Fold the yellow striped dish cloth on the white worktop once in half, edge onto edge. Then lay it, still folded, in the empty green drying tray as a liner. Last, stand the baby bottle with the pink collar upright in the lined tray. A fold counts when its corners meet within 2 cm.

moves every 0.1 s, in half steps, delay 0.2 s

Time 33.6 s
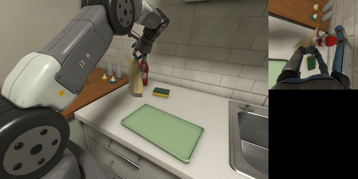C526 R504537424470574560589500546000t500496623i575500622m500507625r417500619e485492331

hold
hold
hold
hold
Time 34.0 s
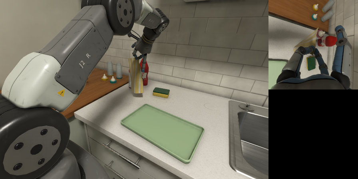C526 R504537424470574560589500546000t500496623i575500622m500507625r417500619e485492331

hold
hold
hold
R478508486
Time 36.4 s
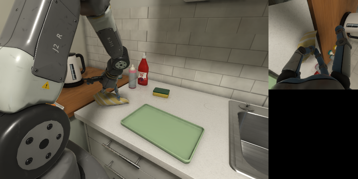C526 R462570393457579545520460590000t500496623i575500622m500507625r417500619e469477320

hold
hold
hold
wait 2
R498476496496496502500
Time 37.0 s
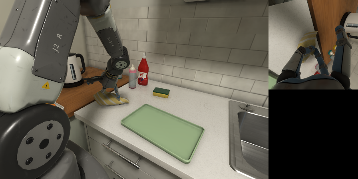C526 R462570392457579544520460590000t500496623i575500622m500507625r417500619e469477320

R497452497492494506500
R497432497488490508500
R494420496484488509500
R493416494483488510500
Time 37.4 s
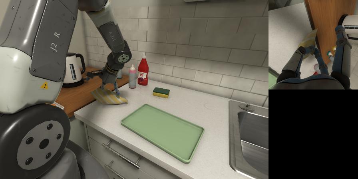C526 R461564392454579540518465592000t500496623i575500622m500507625r417500619e468476318

R490418493483486510500
R481426487483486510500
R470436478482486513500
R459452473482486513500
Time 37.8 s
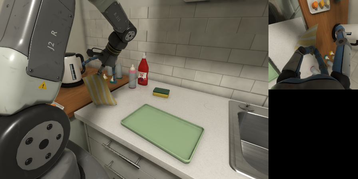C526 R459546391446580525511478597000t500496623i575500622m500507625r417500619e468475316

R452470467483486512500
R447480465485486511500
R448484464486488508500
R458488471488490508500
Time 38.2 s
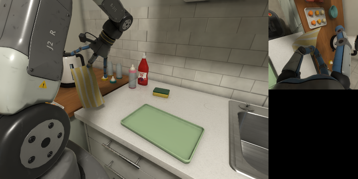C526 R450537385437577508503492600000t500496623i575500622m500507625r417500619e466475316

R470492478490494507500
R485496487
hold
hold
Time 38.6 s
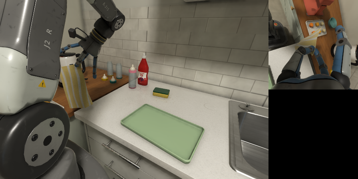C526 R441535380433575498497500600000t500496623i575500622m500507625r417500619e464474316

hold
hold
hold
hold
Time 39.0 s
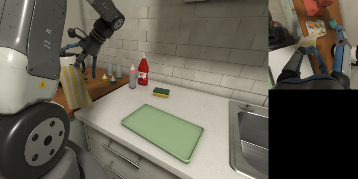C526 R441535380433574498497500600000t500496623i575500622m500507625r417500619e464474316

hold
hold
hold
hold
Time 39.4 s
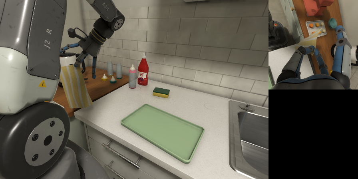C526 R441535380433574498497500600000t500496623i575500622m500507625r417500619e464474316

hold
hold
hold
hold
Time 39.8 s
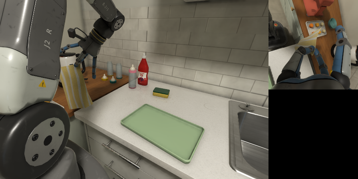C526 R441535380433574498497500600000t500496623i575500622m500507625r417500619e464474316

hold
hold
hold
hold
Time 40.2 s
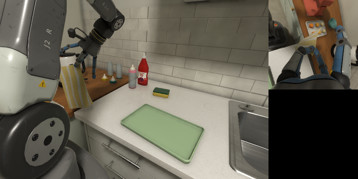C526 R441535380433574498497500600000t500496623i575500622m500507625r417500619e464474316

hold
R513510514500490500500
R525522535500480500500
R534534550497478503500
R538540555494482505500
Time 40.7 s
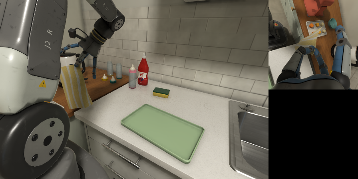C526 R442536381433574496494500600000t500496623i575500622m500507625r417500619e464475318

R542544553489496509500
R541542552486514513500
R540534550484530514500
R539526546486544513500
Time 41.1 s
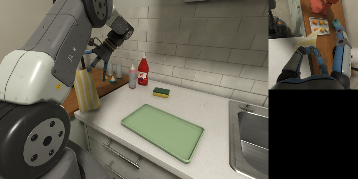C526 R450545393431571484483505598000t500496623i575500622m500507625r417500619e471491336

R535522539489554509500
R533518533494558505500
R531518530492558502500
R535522528487558500500
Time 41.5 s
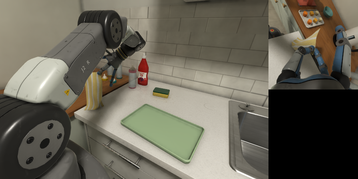C526 R458552404423563499512516598000t500496623i575500622m500507625r417500619e478501341

R537526527478556501500
R538528525470552503500
R538530520468550502500
R538530516465550501500
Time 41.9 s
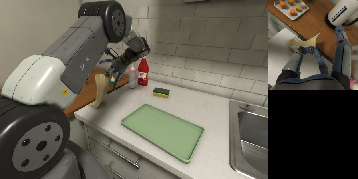C526 R465558411428564525551526582000t500496623i575500622m500507625r417500619e480497337

R538530511464548499500
R537530509464548499500
R538532507467544500500
R541534503470538503500
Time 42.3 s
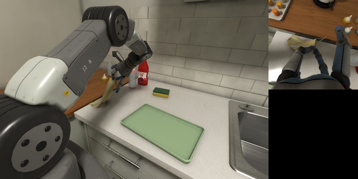C526 R474565416438572532576544548000t500496623i575500622m500508625r417500619e481499338

R545536502473536508500
R546536499476534509500
R546536494480530509500
R546534490483528510500
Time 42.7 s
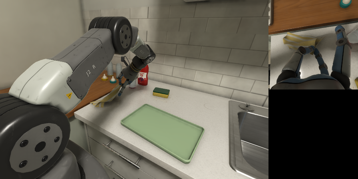C526 R483573417446578532584553512000t500496623i575500622m500508625r417500619e484505341

R545534488483528510500
R543532484484528509500
R538530483486526508500
R530522484490520507500
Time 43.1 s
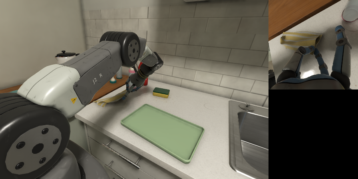C526 R493582416447579532579559485000t500496623i575500622m500508625r417500619e490514341

R518512492
R505502496498504501500
hold
hold
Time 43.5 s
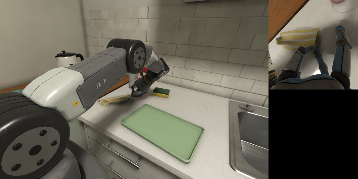C526 R499587413448579533573561469000t500496623i575500622m500508625r417500619e493517340

hold
R490476493502496495500
R482454489506494489500
R472436482507492486500
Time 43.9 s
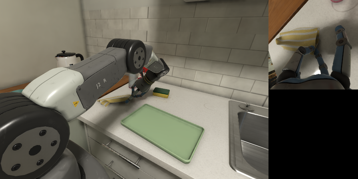C526 R499587413449579533573561468000t500496623i575500622m500508625r417500619e493517340

R464426479508490483500
R463420477509490481500
R465418476509490481500
R474416472509488481500
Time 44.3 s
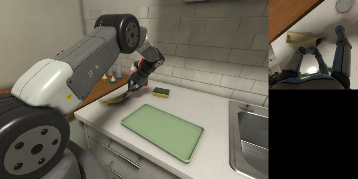C526 R494575411455582535580554476000t500496623i575500622m500508625r417500619e487501336

R484414465509488481500
R498416457510488478500
R508416450509486476500
R517418446509486476500
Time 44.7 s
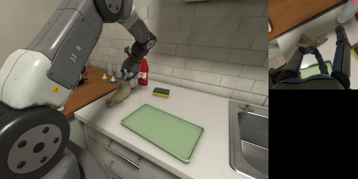C526 R489557405465586538589543486000t500496623i575500622m500507625r417500619e478484326

R525424444509486476500
R538432439509486476500
R550446435510488478500
R565466431508492483500
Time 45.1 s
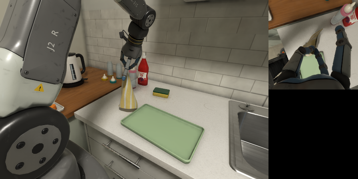C526 R492539395477588541597526498000t500496623i575500622m500507625r417500619e472474312

R576484430505494487500
R581494432504494489500
R581498432504494489500
R583500431504494489500
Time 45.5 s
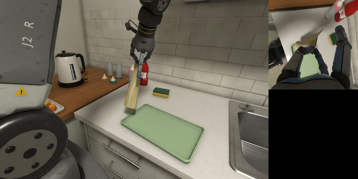C526 R506531380486588546599512507000t500496623i575500622m500507625r417500619e470470302

R581500432503494488500
R580500435503494488500
R578500436504496489500
R574502440
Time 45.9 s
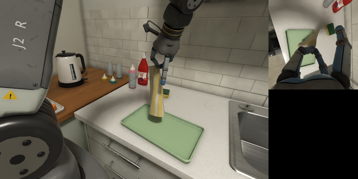C526 R525532366490587548599504512000t500496623i575500622m500507625r417500619e475470298

R571502443
R569502444
R567502445
R564502448
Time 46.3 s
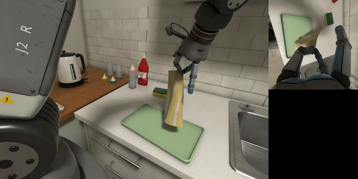C526 R541532353493586550599500514000t500496623i575500622m500507625r417500619e483473296

R558502454
R542502463
R530500473
R516498486
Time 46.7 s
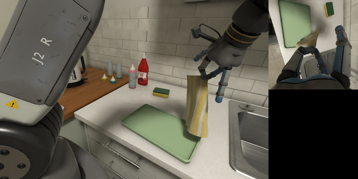C526 R556533341493586550599500514000t500496623i575500622m500507625r417500619e493478295

hold
hold
hold
hold
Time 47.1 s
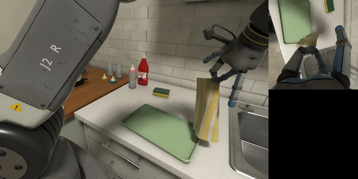C526 R560533338493586550599500514000t500496623i575500622m500507625r417500619e496480294

hold
R497498499
hold
hold
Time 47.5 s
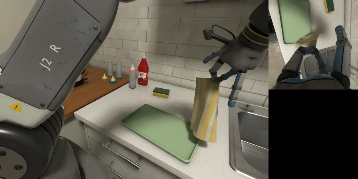C526 R560533338493587550599500514000t500496623i575500622m500507625r417500619e496480294

hold
hold
hold
hold
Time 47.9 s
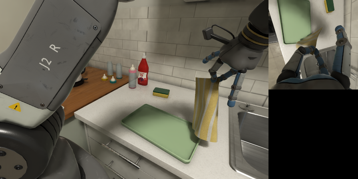C526 R560533338493587550599500514000t500496623i575500622m500507625r417500619e496480294

hold
hold
hold
hold
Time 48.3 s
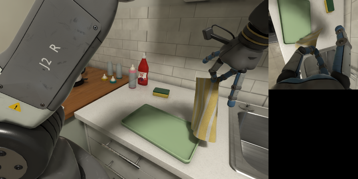C526 R560533338493587550599500514000t500496623i575500622m500507625r417500619e496480294

hold
hold
hold
hold
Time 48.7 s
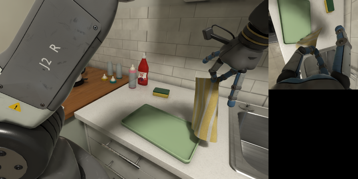C526 R560533338493587550599500514000t500496623i575500622m500507625r417500619e496480294

hold
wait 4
R482512513
R466528527
R456538538498500496500
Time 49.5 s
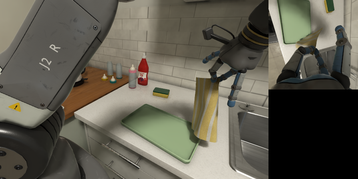C526 R560533338493587550599500514000t500496623i575500622m500507625r417500619e496480294

R451544542494500492500
R447544544489504485500
R445542543486510480500
R445534543484516474500
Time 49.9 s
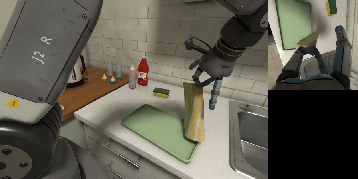C526 R551542346496588548599497514000t500496623i575500622m500507625r417500619e490476297

R446528540484520470500
R452524535488522473500
R459522530489520476500
R463520526491516480500
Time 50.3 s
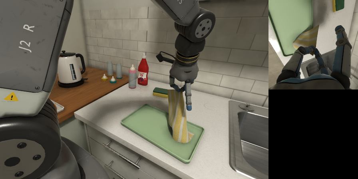C526 R540550356517592536598480504000t500496623i575500622m500507625r417500619e477471299

R466518522494514483500
R467522519496512486500
R467526515497510488500
R466528513499510487500
